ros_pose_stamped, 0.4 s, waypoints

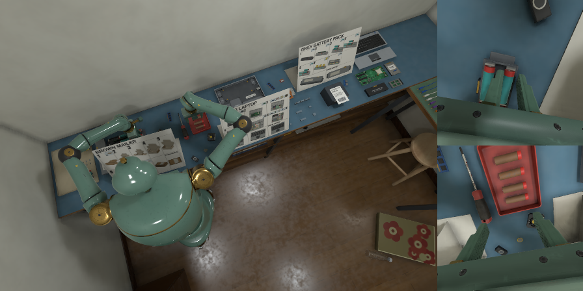R 465 -304 161, 0 0 -100, 0 -100 0, 73. L 541 55 40, 0 -14 -99, -100 2 0, 22. Base. Camera -105 -274 1354, 29 -8 -95, -34 -94 -2
right_pose: {position: {x: 0.4650, y: -0.3039, z: 0.1614}, orientation: {x: -1.000, y: 0.000, z: 0.000, w: 0.000}}
right_gripper: {position: 0.0730}
left_pose: {position: {x: 0.5413, y: 0.0553, z: 0.0396}, orientation: {x: 0.700, y: -0.711, z: 0.048, w: 0.048}}
left_gripper: {position: 0.0222}
base: {forward: 0.0000, left: 0.0000, turn_left: 0.000}

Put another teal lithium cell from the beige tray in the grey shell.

right_pose: {position: {x: 0.4649, y: -0.3038, z: 0.1615}, orientation: {x: -1.000, y: 0.000, z: 0.000, w: 0.000}}
left_pose: {position: {x: 0.5408, y: 0.0550, z: 0.0463}, orientation: {x: 0.700, y: -0.711, z: 0.047, w: 0.048}}
base: {forward: 0.0000, left: -0.0001, turn_left: 0.000}
